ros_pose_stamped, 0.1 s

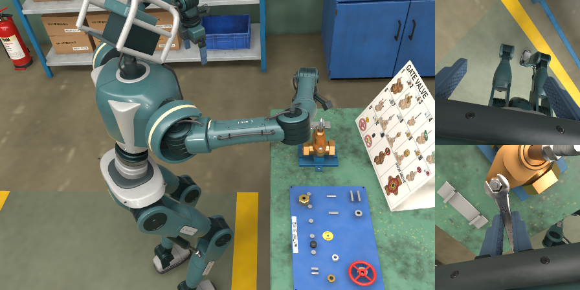R 522 -208 97, 3 2 -100, -89 -45 -3, 14. L 313 161 287, 0 0 -100, 0 -100 0, 110. Base. Camera -250 -1054 1196, 31 62 -72, 84 -53 -9
right_pose: {position: {x: 0.5223, y: -0.2079, z: 0.0965}, orientation: {x: -0.852, y: 0.524, z: -0.007, w: 0.016}}
right_gripper: {position: 0.0136}
left_pose: {position: {x: 0.3135, y: 0.1607, z: 0.2868}, orientation: {x: -1.000, y: -0.001, z: -0.001, w: 0.000}}
left_gripper: {position: 0.1100}
base: {forward: 0.0000, left: 0.0000, turn_left: 0.000}

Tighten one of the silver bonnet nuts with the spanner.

right_pose: {position: {x: 0.5295, y: -0.2043, z: 0.0965}, orientation: {x: -0.811, y: 0.585, z: -0.010, w: 0.015}}
right_gripper: {position: 0.0000}
left_pose: {position: {x: 0.3136, y: 0.1607, z: 0.2866}, orientation: {x: -1.000, y: -0.001, z: -0.001, w: 0.000}}
base: {forward: -0.0002, left: -0.0001, turn_left: 0.000}
